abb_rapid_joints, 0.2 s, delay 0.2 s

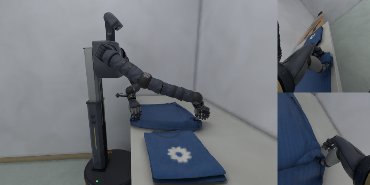R joints 56 22 -54 29 102 -50 -73, 697 -229 38, 8 11 -99, 60 79 14, 41, tips 15 19 124, 21 74 125, 4 74 125, -12 75 122, -28 77 109. L joints 28 1 -92 99 1 -49 35, 247 -244 41, 9 -25 -96, -34 90 -26, 21, tips 15 -30 124, 21 -67 125, 4 -65 125, -12 -61 122, -28 -63 109. Torso joints 802. Base. Camera 378 -1178 447, -9 97 -23, 100 9 -2
T_ROB_R: MoveAbsJ [56.3,22.3,-54.0,29.1,101.5,-50.5,-73.4], vmax, fine, tool0;
T_ROB_R: g_MoveTo 40.5;
T_ROB_R: Set_thumb [15.0,18.9,124.5];
T_ROB_R: Set_index [21.1,74.5,125.3];
T_ROB_R: Set_middle [4.3,74.5,125.2];
T_ROB_R: Set_ring [-12.3,74.8,121.7];
T_ROB_R: Set_little [-27.7,76.7,109.2];
T_ROB_L: MoveAbsJ [28.1,1.4,-91.9,98.5,1.2,-49.3,34.6], vmax, fine, tool0;
T_ROB_L: g_MoveTo 20.8;
T_ROB_L: Set_thumb [15.2,-29.9,123.7];
T_ROB_L: Set_index [20.7,-66.9,125.0];
T_ROB_L: Set_middle [3.8,-64.7,124.9];
T_ROB_L: Set_ring [-12.3,-61.1,121.6];
T_ROB_L: Set_little [-27.8,-63.1,109.3];
Set_torso [801.7];
Set_base [0.0,0.0,0.0];

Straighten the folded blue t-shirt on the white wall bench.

T_ROB_R: MoveAbsJ [57.5,27.1,-58.7,38.4,102.0,-49.9,-65.7], vmax, fine, tool0;
T_ROB_R: g_MoveTo 40.9;
T_ROB_R: Set_thumb [14.8,18.6,124.3];
T_ROB_R: Set_index [20.7,74.7,125.8];
T_ROB_R: Set_middle [4.1,75.4,125.6];
T_ROB_R: Set_ring [-12.9,75.1,121.1];
T_ROB_R: Set_little [-27.7,76.8,109.1];
T_ROB_L: MoveAbsJ [31.2,0.5,-90.6,105.1,4.8,-57.4,34.7], vmax, fine, tool0;
T_ROB_L: Set_thumb [15.4,-29.9,123.6];
T_ROB_L: Set_index [20.7,-66.8,125.1];
T_ROB_L: Set_middle [3.7,-64.5,124.9];
T_ROB_L: Set_ring [-12.4,-61.6,121.7];
